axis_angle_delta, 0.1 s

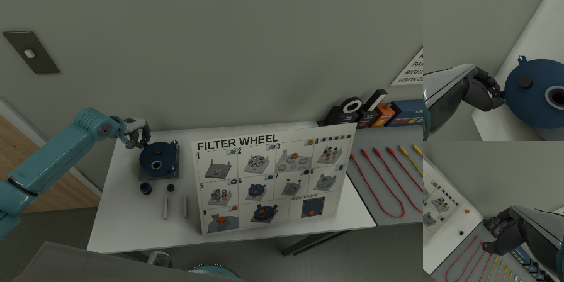R 468 -438 343, 0 0 -100, 92 39 0, 34, tips 15 22 125, 24 72 125, 6 71 125. L 496 336 66, 0 1 -100, -99 13 1, 17, tips 16 -31 124, 24 -63 126, 6 -63 125. Base. Head 10 52. Camera 122 14 619, 60 11 -79, 18 -98 0

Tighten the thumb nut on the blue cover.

right position: 0.0 0.0 0.0; thumb: 0.0 0.0 0.0; index: 0.0 0.0 0.0; middle: 0.0 0.0 0.0
left position: 0.0 0.1 0.0; rotation: -0.02 0.00 -1.00 25.0; gripper: 0.3; thumb: 0.0 -1.2 -0.3; index: -0.1 0.7 -0.2; middle: 0.0 0.5 -0.2
base: 0.0 0.0 0.0
